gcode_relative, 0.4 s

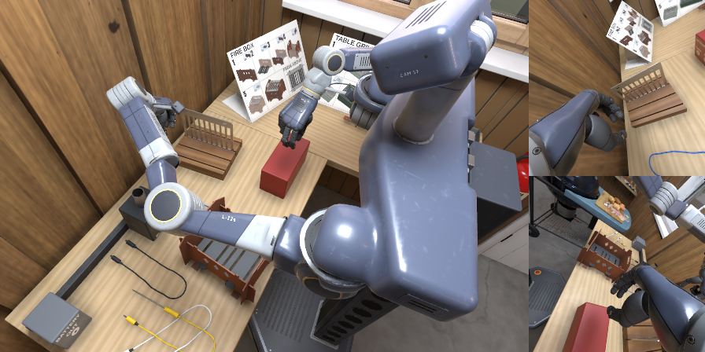R 258 -185 1132, 0 0 -100, 31 95 0, 22, tips 15 29 124, 23 65 125, 6 66 125, -10 40 66, -22 39 60. L 627 -78 1111, 0 -1 -100, -26 97 0, 22, tips 15 -28 124, 24 -66 125, 6 -65 125, -10 -40 66, -22 -39 59. Base. Camera 146 455 1793, 17 -58 -80, -92 -38 8

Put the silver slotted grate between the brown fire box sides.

T1 G91 G1 X-0.6 Y-2.9 Z-0.4 A0.1 B0.0 C0.0 S22.0
T2 G91 G1 X-0.4 Y-2.7 Z0.1 A0.1 B0.0 C0.0 S21.7
M100 (base) 0.6 -38.4 -10.0
